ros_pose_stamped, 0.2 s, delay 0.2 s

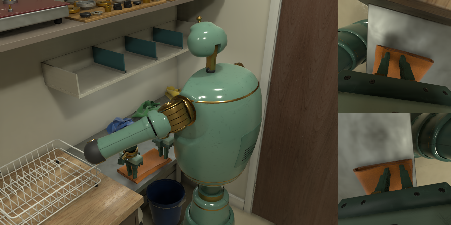R 303 -15 884, 0 0 -100, -100 0 0, 23. L 321 199 885, 0 0 -100, 100 0 0, 24. Base. Camera -610 1098 1919, 54 -69 -48, -79 -61 -1
right_pose: {position: {x: 0.3027, y: -0.0146, z: 0.8841}, orientation: {x: -0.707, y: 0.708, z: 0.001, w: 0.002}}
right_gripper: {position: 0.0233}
left_pose: {position: {x: 0.3208, y: 0.1995, z: 0.8849}, orientation: {x: 0.708, y: 0.706, z: 0.000, w: 0.001}}
left_gripper: {position: 0.0237}
base: {forward: 0.0000, left: 0.0000, turn_left: 0.000}

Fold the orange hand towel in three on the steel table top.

right_pose: {position: {x: 0.2874, y: -0.0153, z: 0.8829}, orientation: {x: -0.707, y: 0.707, z: 0.002, w: 0.000}}
right_gripper: {position: 0.0234}
left_pose: {position: {x: 0.3006, y: 0.2003, z: 0.8832}, orientation: {x: 0.709, y: 0.706, z: -0.001, w: -0.001}}
base: {forward: -0.0001, left: 0.0000, turn_left: 0.000}
